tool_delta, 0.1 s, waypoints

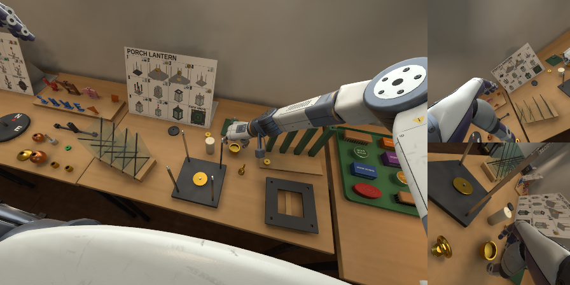R 88 640 439, 5 98 20, -97 0 25, 40, tips 15 9 124, 15 84 125, 6 44 75, -10 40 66, -21 39 59. L -398 186 342, 0 100 0, -24 0 -97, 96, tips 15 12 123, 21 -106 124, 4 -106 125, -13 -107 122, -28 -104 102. Base. Head 14 55. Camera 1454, 0 82 57, 100 0 0

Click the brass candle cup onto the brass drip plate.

R506500528500500500499t500500500i499501500m500500500r500500499l499500499 L500500500 B500500501 E503499
